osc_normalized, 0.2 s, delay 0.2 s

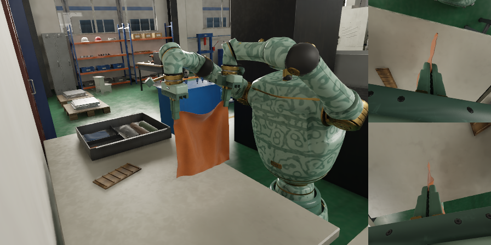R 607 -101 311, 0 -5 -100, 0 -100 5, 2. L 373 -101 312, 14 -6 -99, 1 100 -5, 2. Base. Camera 1009 639 570, -48 -82 -32, -85 53 -7

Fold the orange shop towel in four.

[0.000, 0.000, 0.000, 0.000, 0.000, 0.000, 1.00, 0.000, 0.000, 0.000, 0.000, 0.000, 0.000, 1.00, -0.066, 0.000, 0.000]
